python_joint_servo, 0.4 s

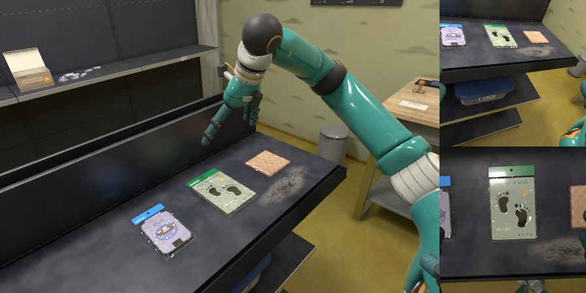R joints 145 83 -82 94 -82 114 -6, 487 -343 1219, 27 -27 -92, -71 -71 0, 126, tips 0 -76 145, 12 74 147, -12 74 147. L joints 82 50 13 137 -77 87 -52, 334 71 1231, 27 -90 -35, -91 -35 20, 126, tips 0 75 145, 12 -74 147, -12 -74 147. Torso joints 417. Camera 476 230 1517, 6 -85 -52, -100 -3 -5
right.servo_j([2.523, 1.450, -1.427, 1.647, -1.435, 1.998, -0.109])
right.gripper.move(0.126)
right.move_thumb(0.000, -0.076, 0.145)
right.move_index(0.012, 0.074, 0.147)
right.move_middle(-0.012, 0.074, 0.147)
left.servo_j([1.429, 0.879, 0.229, 2.387, -1.350, 1.510, -0.907])
left.gripper.move(0.126)
left.move_thumb(0.000, 0.075, 0.145)
left.move_index(0.012, -0.074, 0.147)
left.move_middle(-0.012, -0.074, 0.147)
torso.move(0.417)

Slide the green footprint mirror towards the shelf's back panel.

right.servo_j([2.615, 1.422, -1.490, 1.591, -1.413, 2.018, -0.133])
right.move_thumb(0.000, -0.075, 0.146)
right.move_index(0.012, 0.074, 0.146)
left.servo_j([1.434, 0.881, 0.228, 2.386, -1.349, 1.510, -0.904])
